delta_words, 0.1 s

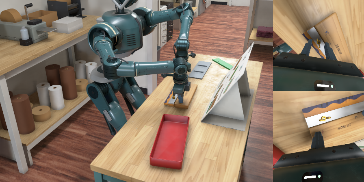R 200 722 1286, 9 97 24, 35 -26 90, 0. L 223 710 1469, 0 100 0, 41 0 -91, 42. Base. Camera 760, -1 46 89, 100 3 0

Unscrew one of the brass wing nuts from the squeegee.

R down 3 near 1 tipaway 0 open 1 L down 1 cw 26 B500500500
